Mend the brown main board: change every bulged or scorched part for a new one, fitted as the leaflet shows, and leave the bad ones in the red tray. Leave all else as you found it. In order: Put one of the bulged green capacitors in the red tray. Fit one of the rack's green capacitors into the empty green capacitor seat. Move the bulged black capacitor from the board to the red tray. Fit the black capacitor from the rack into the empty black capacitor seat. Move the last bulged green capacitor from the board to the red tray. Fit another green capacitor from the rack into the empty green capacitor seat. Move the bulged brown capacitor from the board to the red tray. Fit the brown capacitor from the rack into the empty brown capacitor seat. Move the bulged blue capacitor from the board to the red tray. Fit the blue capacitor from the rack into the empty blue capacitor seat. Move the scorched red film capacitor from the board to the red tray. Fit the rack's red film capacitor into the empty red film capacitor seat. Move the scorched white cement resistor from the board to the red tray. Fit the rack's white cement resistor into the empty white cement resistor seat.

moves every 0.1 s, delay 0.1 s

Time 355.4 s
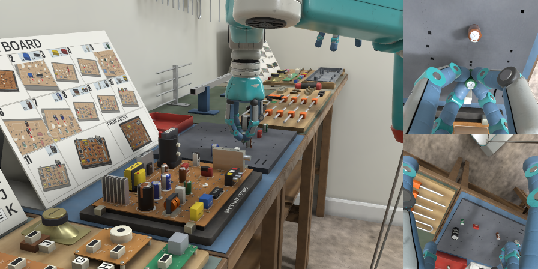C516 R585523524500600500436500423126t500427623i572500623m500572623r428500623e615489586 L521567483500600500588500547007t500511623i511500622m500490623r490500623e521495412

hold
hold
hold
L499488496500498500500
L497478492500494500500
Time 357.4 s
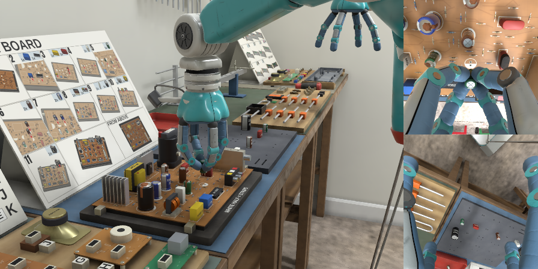C516 R585523524500600500436500423126t500427623i572500623m500572623r428500623e615489586 L499566432502600499458501591007t500511623i511500622m500490623r490500623e546485385

hold
hold
hold
L501500500500500501500
L501501499
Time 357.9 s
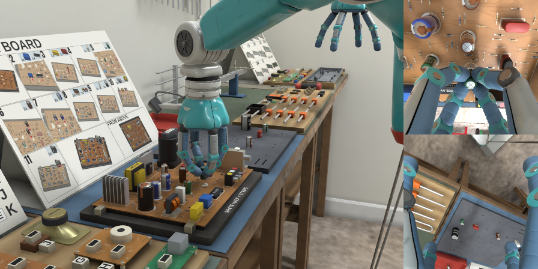C516 R585523524500600500436500423126t500427623i572500623m500572623r428500623e615490586 L499568432501600499458501591007t500511623i511500622m500490623r490500623e545486385

L500501499500500501500
L500501499
L501502500
L501502500
Li486501492r514501492
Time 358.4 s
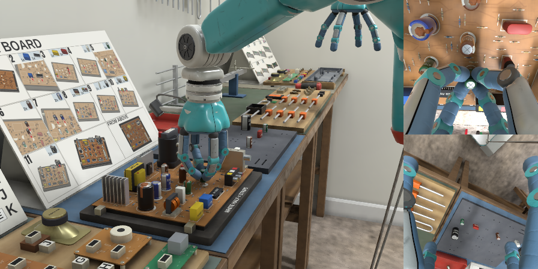C516 R585523524500600500436500423126t500427623i572500623m500572623r428500623e615490586 L499570432500600499458501591007t500511623i511500622m500490623r490500623e545486385

Lt500489494i485501491m500517490r516501491
Lt500487493i483501490m500519489r518501490
Lt500487492i482501489m500520488r519501489
Li482501489r519501489
L501502499i482501489
L501504499
L500505499
L500505499
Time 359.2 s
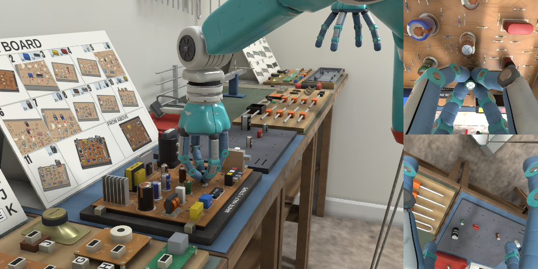C516 R585523524500600500436500423126t500427623i572500623m500572623r428500623e615490586 L499570432500600499458500591007t500510622i510500622m500490623r491500623e545486385

hold
hold
L501501499
L501499499
L501498499
hold
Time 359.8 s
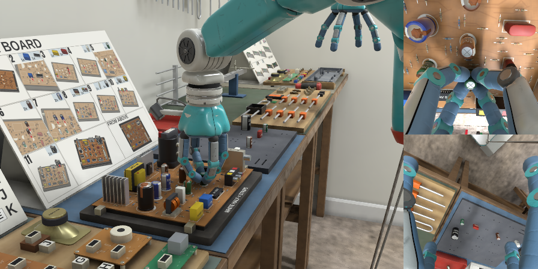C516 R585523524500600500436500423126t500427623i572500623m500572623r428500623e615490586 L499571432500600499458501591007t500510622i511500622m500490623r491500623e545486385

L501497499
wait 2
L500498500t500490495i486501493m500515492r514501492
L500499500t500497499i495500498m500505498r505500498
Lt500501500i501500500m500499500r499500500
Lt500502500i502500500m500498500r498500500
L501497499t500503499i503500499m500497499r497500499
